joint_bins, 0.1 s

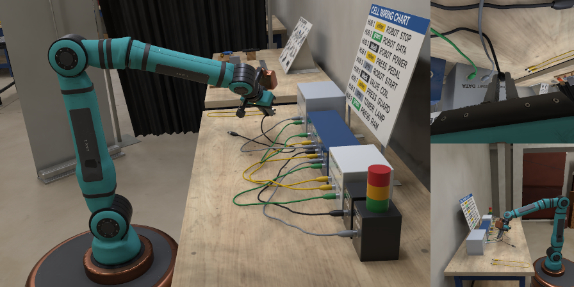R joints -10 -7 115 45 50 -73, 639 221 95, 34 61 -72, -87 50 1, 13. Base. Camera 674 -1350 608, -14 92 -37, 99 12 -8

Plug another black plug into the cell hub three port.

129 127 129 123 121 142 1 128 128 128
